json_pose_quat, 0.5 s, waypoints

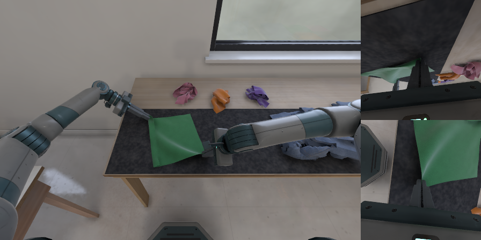R 456 -111 27, 30 26 -92, 95 0 31, 2. L 680 180 26, -6 -76 -64, 100 -8 0, 2. Base. Head 0 49. Camera 134 0 629, 66 0 -75, 0 -100 0
{"right": {"position": [0.456, -0.111, 0.027], "rotation": [0.017, 0.677, 0.708, 0.200], "gripper": 0.002}, "left": {"position": [0.680, 0.180, 0.026], "rotation": [0.284, 0.666, 0.615, -0.311], "gripper": 0.002}, "base": [0.000, 0.000, 0.000], "head": [0.000, 0.851]}

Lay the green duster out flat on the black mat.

{"right": {"gripper": 0.000}, "left": {"rotation": [0.284, 0.667, 0.615, -0.311], "gripper": 0.030}}
